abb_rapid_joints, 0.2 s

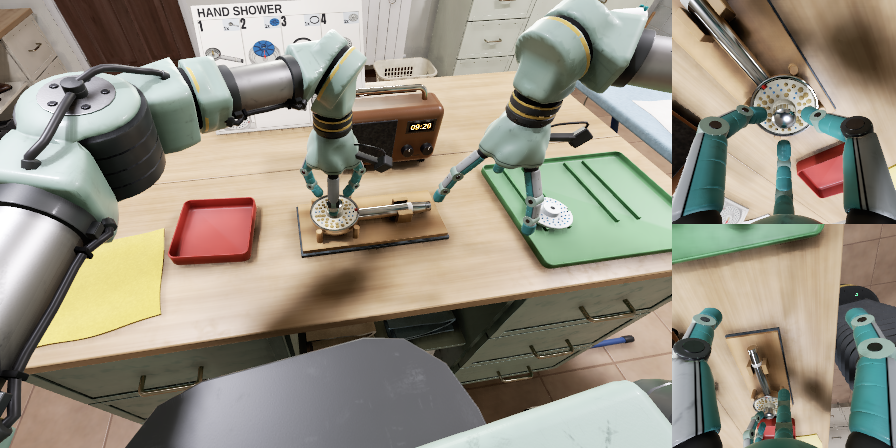R joints 112 69 -108 116 -117 109 56, 411 -372 141, 0 -1 -100, -71 71 -1, 142, tips 0 -82 147, 71 41 147, -71 41 147. L joints 95 -10 -99 61 -112 101 -155, 521 -130 93, 0 0 -100, -97 24 0, 45, tips 0 31 147, 26 -15 146, -26 -15 146. Torso joints 363. Base. Head -15 50. Camera 101 -23 533, 62 -16 -77, -26 -97 0
T_ROB_R: MoveAbsJ [112.3,68.7,-107.8,116.0,-117.0,108.8,56.0], vmax, fine, tool0;
T_ROB_R: g_MoveTo 142.1;
T_ROB_R: Set_thumb [0.0,-81.8,146.7];
T_ROB_R: Set_index [70.7,40.8,146.7];
T_ROB_R: Set_middle [-70.7,40.8,146.7];
T_ROB_L: MoveAbsJ [95.5,-10.2,-98.9,60.8,-112.1,101.2,-155.1], vmax, fine, tool0;
T_ROB_L: g_MoveTo 45.2;
T_ROB_L: Set_thumb [0.0,30.9,146.9];
T_ROB_L: Set_index [26.4,-15.3,146.3];
T_ROB_L: Set_middle [-26.4,-15.3,146.3];
Set_torso [362.8];
Set_base [0.0,0.0,0.0];
Set_head [-15.0,49.9];

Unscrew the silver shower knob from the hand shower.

T_ROB_L: MoveAbsJ [94.0,-10.3,-99.0,60.8,-113.1,100.3,-154.4], vmax, fine, tool0;
T_ROB_L: g_MoveTo 46.1;
T_ROB_L: Set_thumb [0.0,31.1,147.0];
T_ROB_L: Set_index [26.8,-15.7,146.4];
T_ROB_L: Set_middle [-26.8,-15.7,146.4];
Set_head [-14.9,49.9];
